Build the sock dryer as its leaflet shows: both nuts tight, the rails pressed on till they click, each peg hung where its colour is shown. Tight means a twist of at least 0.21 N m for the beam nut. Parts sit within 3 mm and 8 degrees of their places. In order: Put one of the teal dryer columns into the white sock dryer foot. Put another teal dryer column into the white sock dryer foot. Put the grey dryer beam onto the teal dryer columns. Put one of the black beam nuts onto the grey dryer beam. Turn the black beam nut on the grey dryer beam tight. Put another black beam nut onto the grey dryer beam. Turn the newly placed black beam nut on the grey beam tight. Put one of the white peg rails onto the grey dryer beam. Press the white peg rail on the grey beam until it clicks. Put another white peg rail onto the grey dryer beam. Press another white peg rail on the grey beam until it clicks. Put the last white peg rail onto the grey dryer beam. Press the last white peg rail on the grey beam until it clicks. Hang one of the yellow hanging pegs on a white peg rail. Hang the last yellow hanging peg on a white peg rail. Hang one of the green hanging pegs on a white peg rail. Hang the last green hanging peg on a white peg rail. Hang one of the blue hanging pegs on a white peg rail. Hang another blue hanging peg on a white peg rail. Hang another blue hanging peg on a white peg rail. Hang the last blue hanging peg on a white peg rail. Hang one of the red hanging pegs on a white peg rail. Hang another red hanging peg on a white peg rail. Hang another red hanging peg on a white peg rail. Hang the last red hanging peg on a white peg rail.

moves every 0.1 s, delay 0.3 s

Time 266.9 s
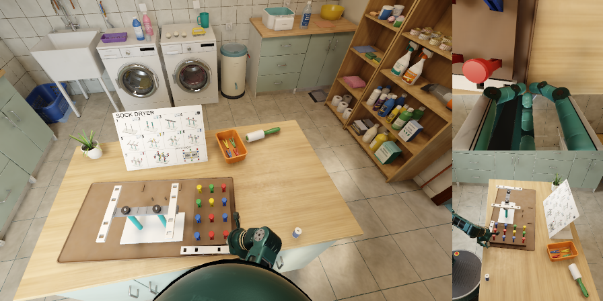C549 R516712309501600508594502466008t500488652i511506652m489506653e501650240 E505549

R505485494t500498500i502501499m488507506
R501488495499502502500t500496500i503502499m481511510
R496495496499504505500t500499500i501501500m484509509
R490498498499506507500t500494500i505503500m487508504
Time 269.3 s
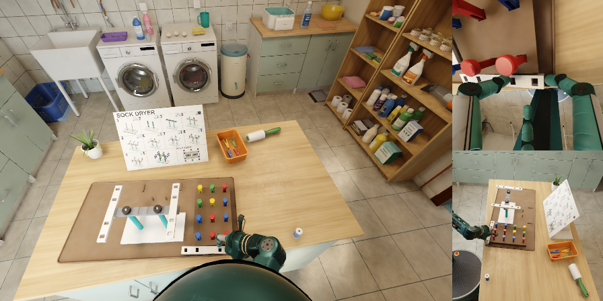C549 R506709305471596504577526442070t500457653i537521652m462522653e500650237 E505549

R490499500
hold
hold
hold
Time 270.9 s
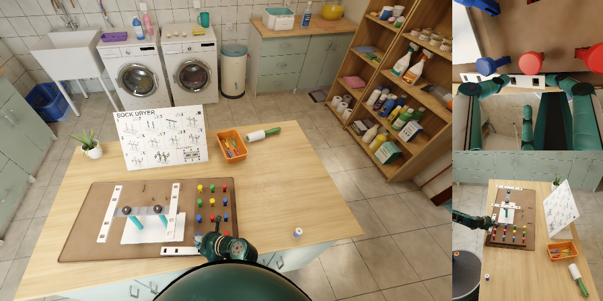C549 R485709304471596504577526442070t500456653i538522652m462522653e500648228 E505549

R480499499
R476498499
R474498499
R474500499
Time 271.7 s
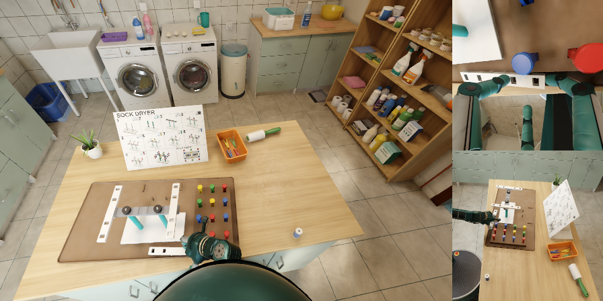C549 R473709303471596504577526442070t500456653i538522652m462522653e505648226 E505549

R500500500
hold
R500499500
R502494499
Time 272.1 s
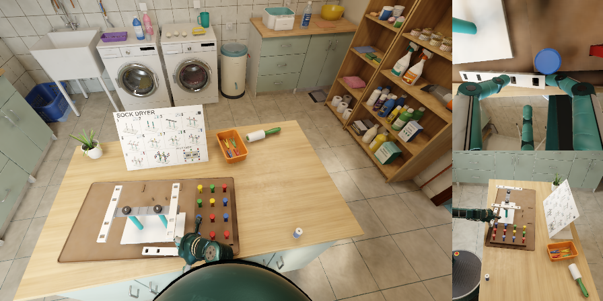C549 R468709303471596504577526442070t500456653i538522652m462522653e506648226 E505549

R505490498499499499500
R504492492498497495500
R501496484496493491500t500501500m501500500
R496499474491489486500t500504499i495497499m505497499
R491500468487485483500t500502500i498499500m502499500
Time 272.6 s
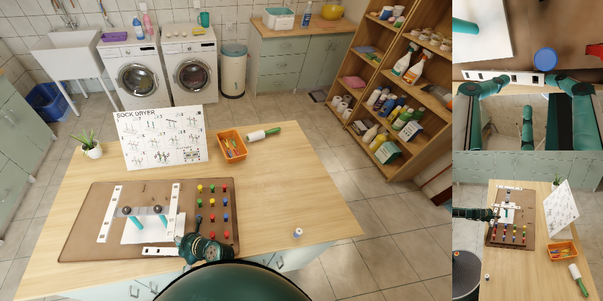C549 R469706302472596503578525443070t500456653i538522652m462522653e506648225 E505549

R482502469486482485500t500503499i496498499m504498499
R473503475489480489500t500511498i488493497m513493497
R465502486496478494500t500504500i496498500m504498500
R461499498504476498500t500503501i498499501m503499501
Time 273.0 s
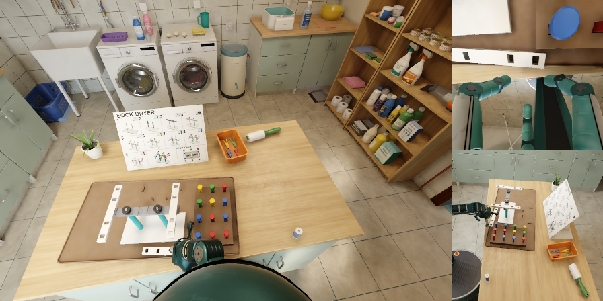C549 R468706292489599490588505453065t500459652i535520652m465520652e509648227 E505549

R462495509508475501500t500500501i499500501m501499501
R466492517509474502500t500507499i491495498m509495498
R469492524508473503500t500501500i499499500m501499500
R472494528507473503500i502501501m497502501
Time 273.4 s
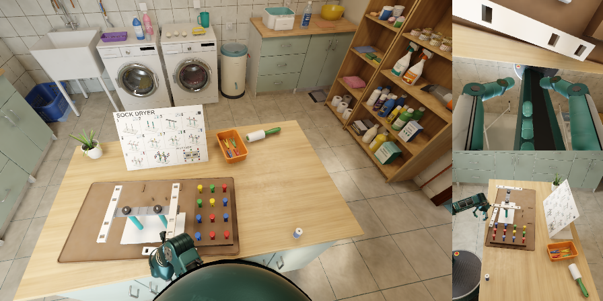C549 R455707286506598484598491482052t500465652i529517652m471517652e508650238 E505549

R474497530504474504500
R477500529502476505500
R484503523500482505500
R491504515499488504500
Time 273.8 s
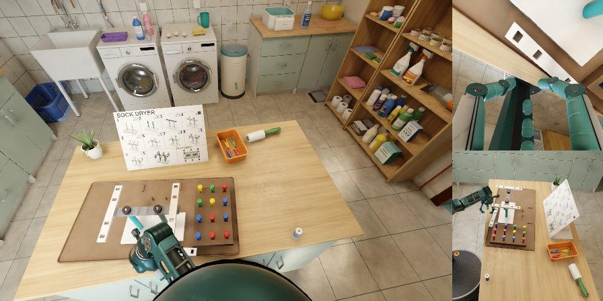C549 R442704295507600498598494520046t500467652i527515652m474515652e498649250 E505549

R497503508499494502500
hold
hold
hold
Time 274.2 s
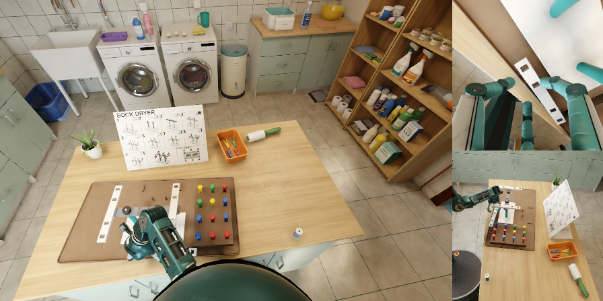C549 R435705305501600500589499546050t500466652i529517652m471517652e491647261 E505549

R501506500
R503512500
R503515499
R502514499t500502500i498499500m502499500
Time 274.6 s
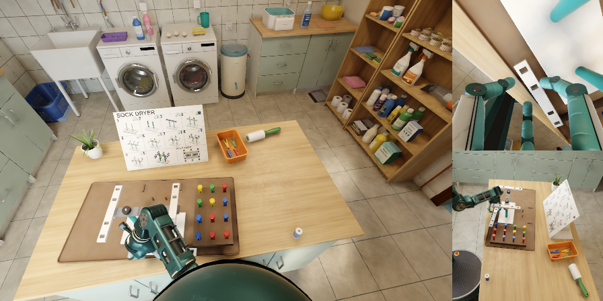C549 R435705306500600500588500548051t500466652i529517652m471517653e490647262 E505549

R501510500t500508500i493496500m507496500
R501505501t500511500i490494500m510494500
Rt500501500i498499500m502499500
R500500500t500502499i495497498m505497498
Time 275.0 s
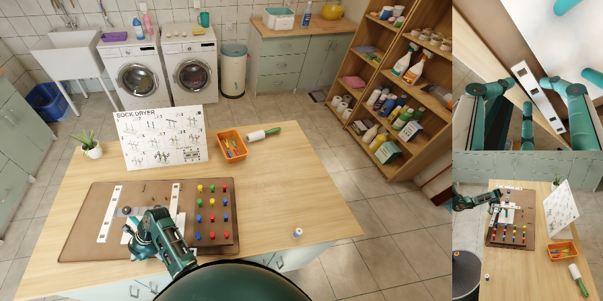C549 R435711305500600500588500547050t500467652i528516652m471517653e490647261 E505549

R500496499t500504498i492495496m507496497
R500491499
R499487499t500505499i492495497
R499486499t500504499m506497498
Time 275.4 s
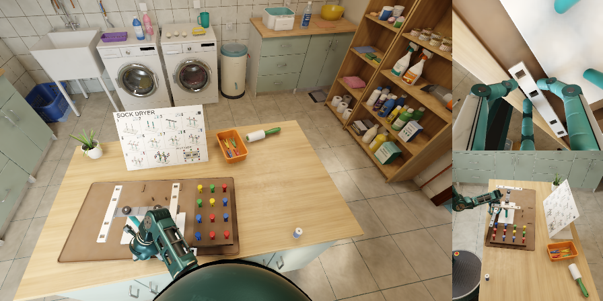C549 R436712306500600500588500547036t500473652i523513652m478513652e490647261 E505549

R499491499
hold
hold
hold
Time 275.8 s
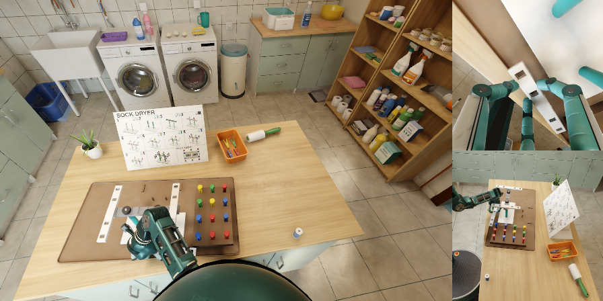C549 R435707305500600500588500547033t500476651i523513652m480512651e491647261 E505549

R497505500501499497500
R493511500501499494500
R494512500501499494500
R497510501
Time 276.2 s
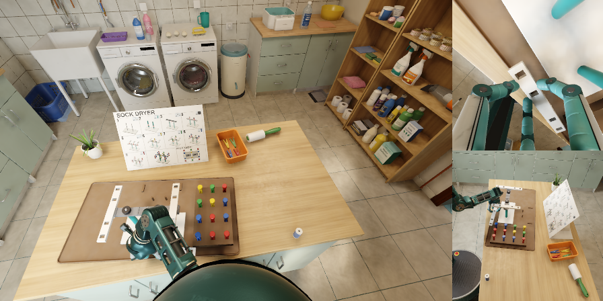C549 R435707305501600500588500547033t500476651i523513652m480511651e491647261 E505549

R500505500500500500500
R501501500
Rt500501500i494497498m502499499
R500500500t500496500i500500499m497502500
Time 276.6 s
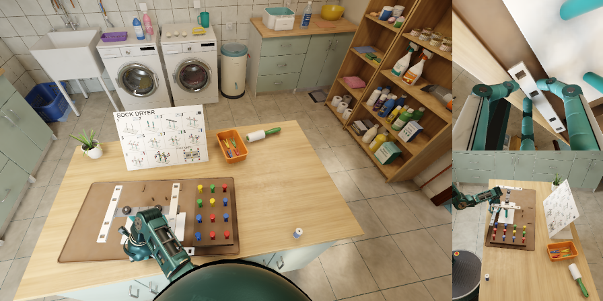C549 R434711305507600501587493548033t500476651i523513652m480511651e488646263 E505549

Rt500493501i503502500m493504501
Rt500493501i504502500m493504501
Rm494503501
R500499500t500497501m498501501
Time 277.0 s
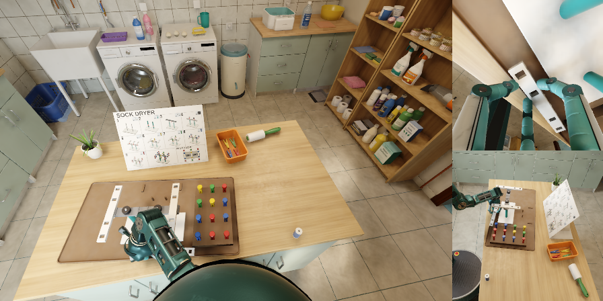C549 R433711305506600501587494548038t500472652i525514652m477513652e487646263 E505549

R500494500t500497501
R501488499t500499500
R503486497501501499500
R507487493501503499500t500501500
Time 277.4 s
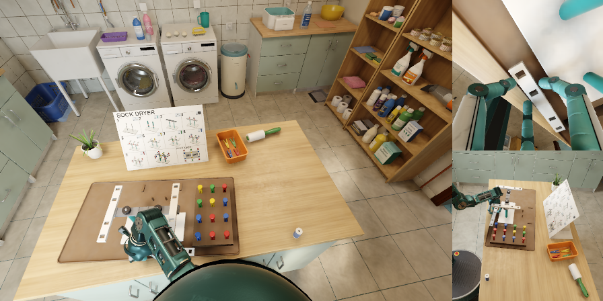C549 R433710305506600501587494548047t500468653i527516652m473516653e487646263 E505549

R518490486503506498500t500501500
R529493478505509496500
R536497474504510495500
R539501475503511495500t500502500i498499500m502499500
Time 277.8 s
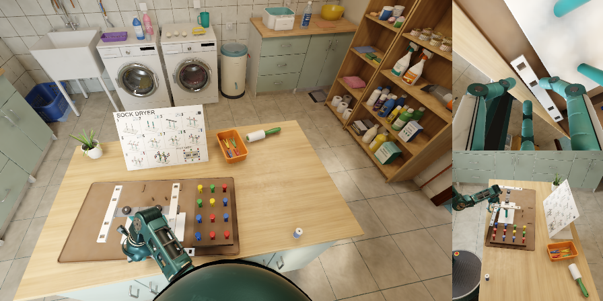C549 R437705302508600503589492544047t500468653i528516652m473516653e491648258 E505549

R542506480501511496500t500504499i496498499m505497498
R543509486499511497500t500502500i498499500m503498500
R544508494497511498500t500501500m502499500
R545506500496512498500t500504499i496497499m505497499
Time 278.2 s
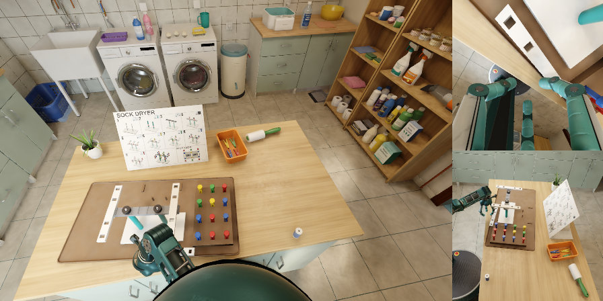C549 R453705293515599506594484530043t500470652i526515652m475515653e503650244 E505549

R547504504496512500500t500502500i499499500m502499500
R548501507498513501500t500504500i496498500m504498500
R548499510500513503500t500503501i497498501m503498501
R547498512502513504500t500504500m504498500
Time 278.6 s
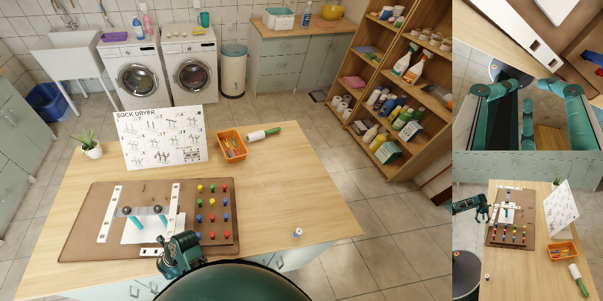C549 R472708291516599498598484514035t500474652i523513652m479512652e508649235 E505549

R545499515504513504500t500505500i496498500m503498500
R544499516505513504500t500502499i498499499m502499499
R544499518505513505500t500504498i494496497m506496497
R544498519504513506500t500500501i499500500m501500500
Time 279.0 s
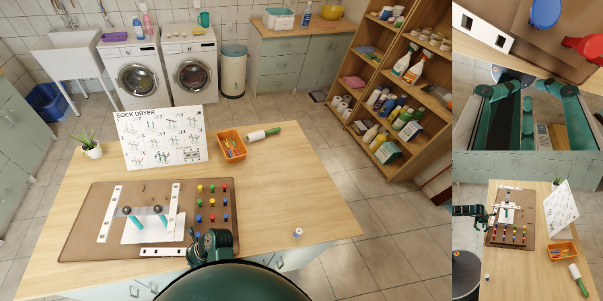C549 R492707296509600497599491494027t500478652i520512653m482510652e504649230 E505549

R544498520504514505500t500503500i496498499m504498499
R542499519503513505500t500505499i494497498m506497498
R532500514502510504500t500501500i500500501m498501501
R521499509501507502500t500498501
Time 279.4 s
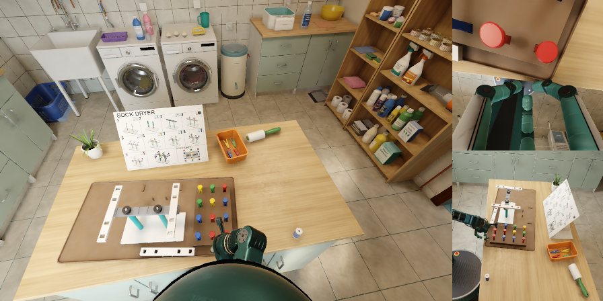C549 R508707302501600502597500477021t500480652i517510651m485509651e501649234 E505549

R509499503
hold
R500500500
hold
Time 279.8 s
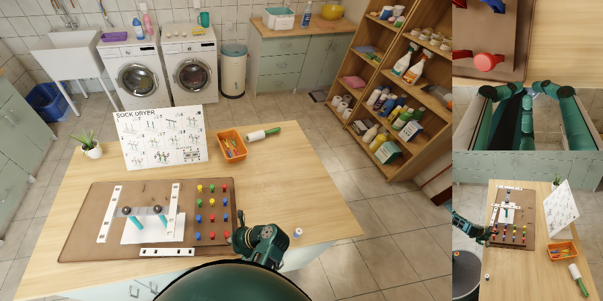C549 R519706307496600505593506464021t500481652i516509652m484509652e503650242 E505549

R499501501
R496507501
R494513500
R495515500
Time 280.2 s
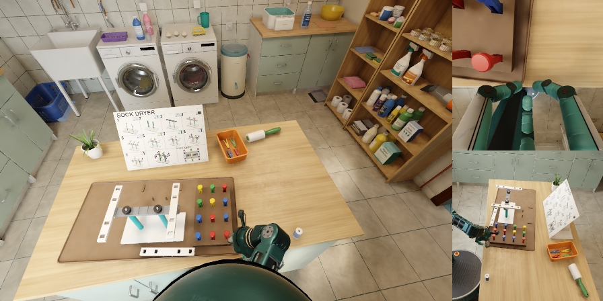C549 R520706308496600505593505464022t500480652i516509652m484510652e504650242 E505549

R497514500
R499510500
R500506500
R502502499
